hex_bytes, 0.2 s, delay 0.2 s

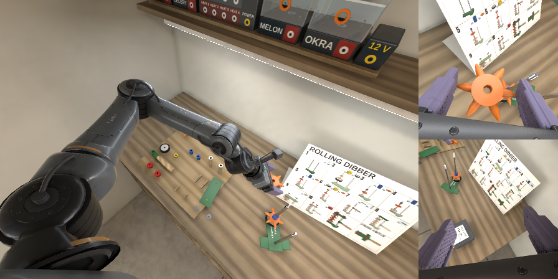R 535 284 -210, -9 69 72, 85 -32 42, 94. L 234 585 266, 70 71 4, 5 1 -100, 81. Base. Camera 837, 0 79 61, 100 0 0

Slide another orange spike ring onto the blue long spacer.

80080080080080080000084E89D85F7E7802809475800800800
